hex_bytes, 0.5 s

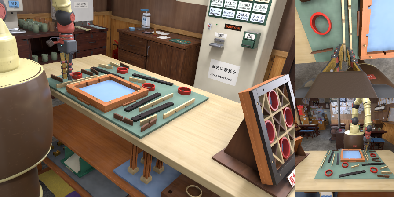R -355 441 1152, 0 100 -1, 73 -1 -68, 14. Base. Camera 507, 4 42 91, 100 -8 0

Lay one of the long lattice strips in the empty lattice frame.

8007F98097FB80280FE55800800800
